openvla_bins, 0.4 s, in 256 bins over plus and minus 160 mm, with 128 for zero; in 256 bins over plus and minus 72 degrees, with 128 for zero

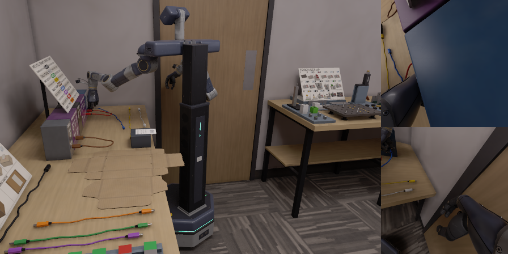R -165 -317 2267, -15 97 19, -79 -23 56, 29, tips 15 25 125, 24 68 125, 6 69 125, -10 40 66, -22 39 59. L -744 -147 2106, -23 71 67, -23 -71 67, 9, tips 13 -33 125, 24 -57 125, 8 -58 126, -10 -43 56, -22 -42 51. Base. Camera 667, 2 -94 -35

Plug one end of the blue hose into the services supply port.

128 128 128 128 128 128 76 128 128 128 128 128 128 128 128 128 128 128 128 128 128 128 128 128 128 128 128 128 49 127 140 131 129 120 130 129 120 130 128 128 128 128 128 128 128 128 128
